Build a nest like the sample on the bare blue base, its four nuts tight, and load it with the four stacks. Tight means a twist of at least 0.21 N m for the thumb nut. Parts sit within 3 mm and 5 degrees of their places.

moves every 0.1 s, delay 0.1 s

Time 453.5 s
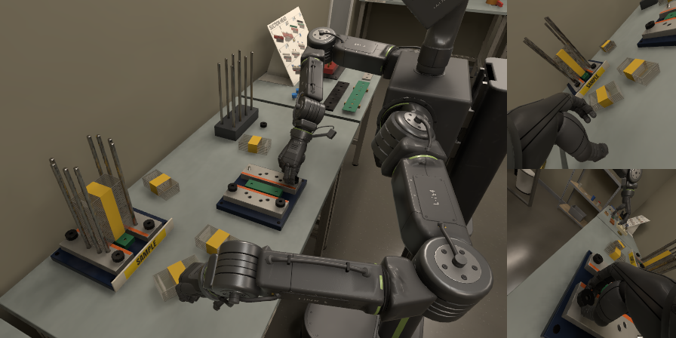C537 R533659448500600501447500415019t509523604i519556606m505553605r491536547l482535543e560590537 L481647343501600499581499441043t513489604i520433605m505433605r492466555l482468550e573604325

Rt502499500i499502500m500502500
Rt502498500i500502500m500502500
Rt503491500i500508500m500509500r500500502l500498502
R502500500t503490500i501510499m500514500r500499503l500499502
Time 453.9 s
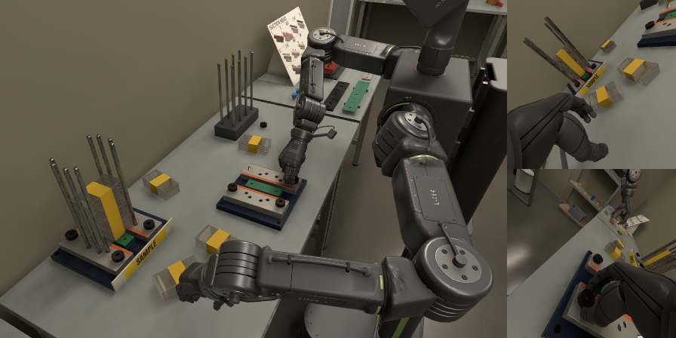C537 R534659448500600501447501415024t509521604i519559606m505556605r491536547l482535543e560590537 L481647343501600499581499441043t513489604i520433605m505433605r492466555l482468550e572604325

Rt502493500i501507499m500511500r500499506l500498505
Ri501502499m500504500r500499505l500500503
Ri501499500m500499500r500500503l500500502
Rt501500500r500500502l501500501
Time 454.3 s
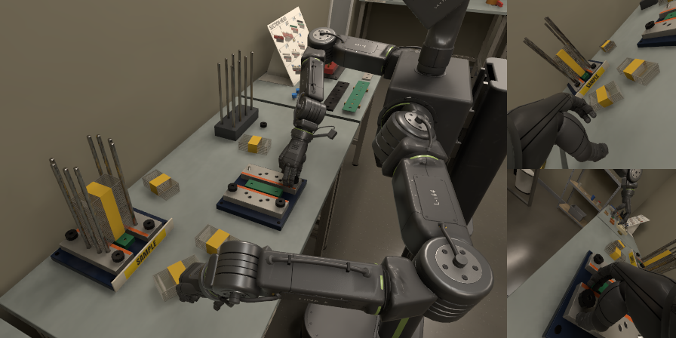C537 R534659448500600501447501415043t512512604i520567605m505568605r491534553l482533547e560591537 L481647343501600499581499441043t513489604i520433605m505433605r492466555l482468550e572604325

Rl500500501
Rl500500501
Rr500500501l500500501
hold
Rr500499501
Rl500500501
hold
Rl501499501
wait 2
R501496500t500502500i500499500m500499500
